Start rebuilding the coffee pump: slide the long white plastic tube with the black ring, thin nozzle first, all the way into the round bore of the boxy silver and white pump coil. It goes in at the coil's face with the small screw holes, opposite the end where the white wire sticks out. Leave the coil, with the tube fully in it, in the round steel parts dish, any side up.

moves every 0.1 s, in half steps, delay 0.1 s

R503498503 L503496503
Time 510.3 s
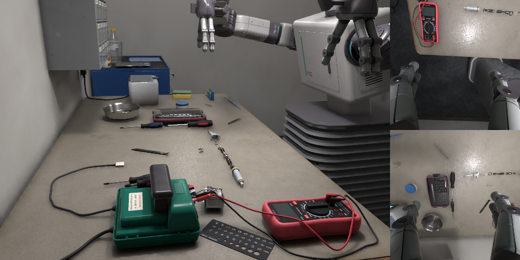C520 R509524520501600502518501402126t500425646i512574647m488574647e533505606 L581524414501600500482501598126t500575645i512426647m488426647e674481414

R501506502 L501504502e488516489
R498524501499500498500e491528497 L498522501e482546483
R496544501e480546498 L496542501499500498500e477572480
R496554501e475554501 L496552501e479582486
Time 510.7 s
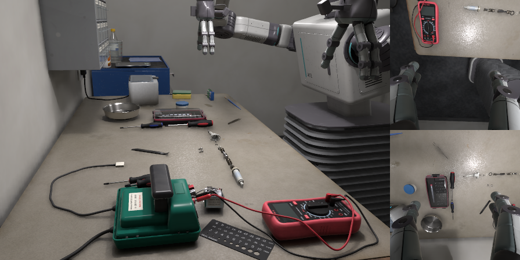C520 R509530520502600501518501402126t500425646i512574647m488574647e531510606 L581529414501600500481501598126t500575645i512426647m488426647e673489412

R499544503e477548501 L499544503e485576492
R506530505e479540500 L508530504e491570497
R510508505e485524498 L512510505501500502500e493554498
R512492505499500503500 L512498505e492530496
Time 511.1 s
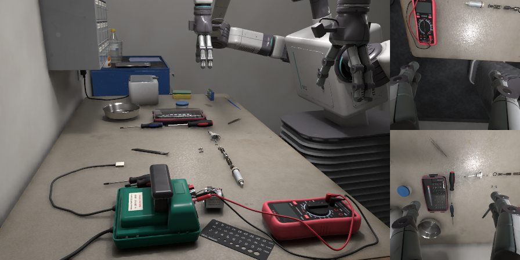C520 R509538520502600502518501402126t500425646i512574647m488574647e527519607 L581537414501600500482500598126t500575645i512426647m488426647e672504412

hold
hold
L501500502
hold
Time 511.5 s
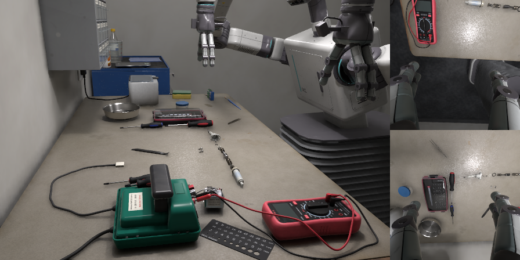C520 R510537520501600501518501402126t500425646i512574647m488574647e527518607 L582536414501600500482500598126t500575645i512426647m488426647e672505412

hold
L497498505501500502500
L492498509504498505500
L486500515511498507500
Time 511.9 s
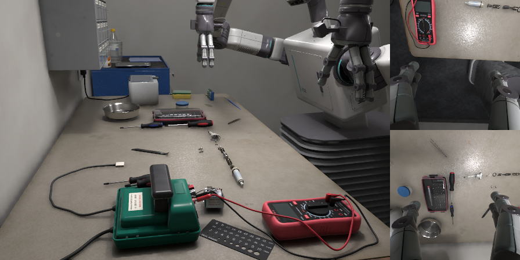C520 R509537520501600501518501402126t500425646i512574647m488574647e527518607 L580537415500600501481499598126t500575645i512426647m488426647e671505411

L479502519516498512500
L470502524521496514500e488512489
L461498529526494517500e486512488
L454494535531492520500e483516484
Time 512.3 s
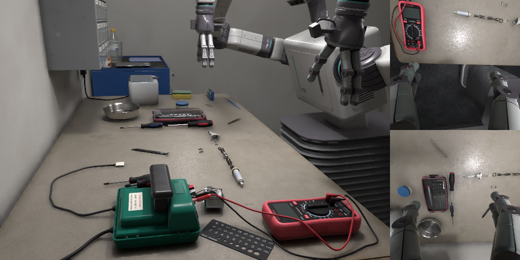C520 R509537520501600501518501402126t500425646i512574647m488574647e527518607 L574537419490598515479483596126t500575645i512426647m488426647e670507410

L445490540536488522500e480524481
L440484542541486523500e480526481
L433476542548484525500e475530481
L428466539553480523500e474532479
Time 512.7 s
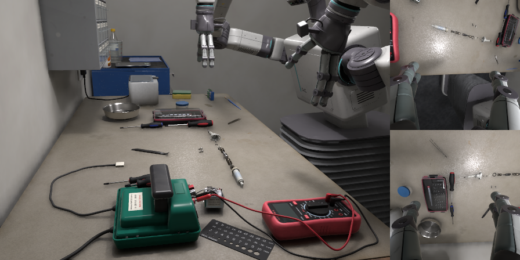C520 R509537520501600501518501402126t500425646i512574647m488574647e527518607 L560534428473587541476453585126t500575645i512426647m488426647e667512406

L424456532560476523500
L418446526565472522500
L412440513570468518500
L407436497576464514500
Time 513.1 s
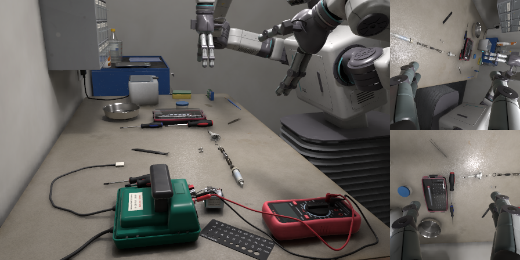C520 R509537520501600501518501402126t500425646i512574647m488574647e527518607 L543523434452557566472418550126t500575645i512426647m488426647e662519402

L402434480581460511500
L400438460583458504500
L395448438589456497500
L391468419593452490500e448546483
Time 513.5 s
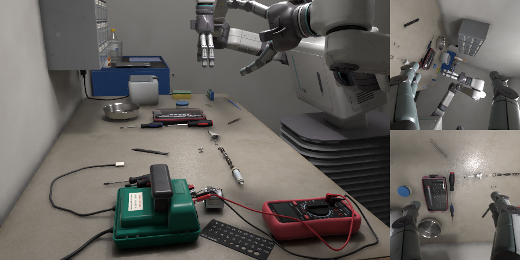C520 R509537520501600501518501402126t500425646i512574647m488574647e527518607 L521510426430514570468406487126t500575645i512426647m488426647e654526399

L389492405595452483500
L399514412592456478500
L420536439584462474500
L450548482572470469500
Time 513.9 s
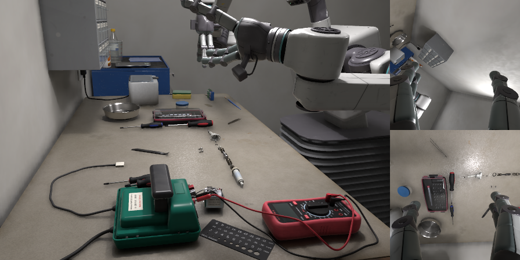C520 R509537520501600501518501402126t500425646i512574647m488574647e527518607 L499512408412488546469441425126t500575645i512426647m488426647e646532397

L472566511564474463500
L483584520560476458500
L487586512553480461500
Re500500494 L487572500544482465500e491518499
